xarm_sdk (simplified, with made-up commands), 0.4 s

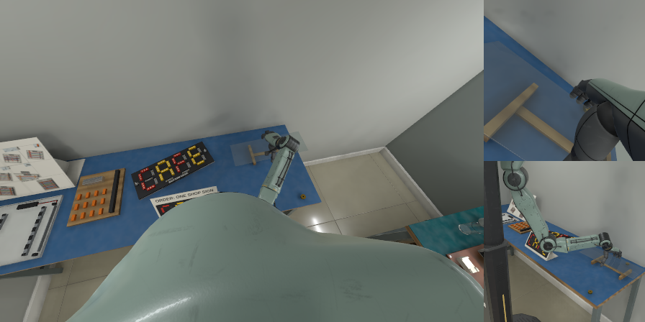R 600 -323 52, 6 0 -100, 100 -1 6, 115, tips 21 -23 141, 27 144 136, 5 143 137, -16 143 135. Base. Camera 96 -18 862, 50 -13 -86, -26 -96 0
arm.set_servo_cartesian([599.9, -322.7, 52.0, 176.3, -0.2, 89.7])
arm.set_gripper_position(850)
arm.move_thumb(21.1, -23.3, 140.7)
arm.move_index(27.2, 143.5, 135.8)
arm.move_middle(5.0, 143.4, 137.1)
arm.move_ring(-16.4, 143.0, 134.6)
base.move(0.0, 0.0, 0.0)

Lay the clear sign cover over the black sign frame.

arm.set_servo_cartesian([605.2, -261.8, 59.1, 176.3, -0.2, 90.6])
arm.move_thumb(19.1, 4.7, 148.7)
arm.move_index(27.1, 126.2, 142.0)
arm.move_middle(5.2, 133.5, 140.2)
arm.move_ring(-16.1, 137.0, 137.0)
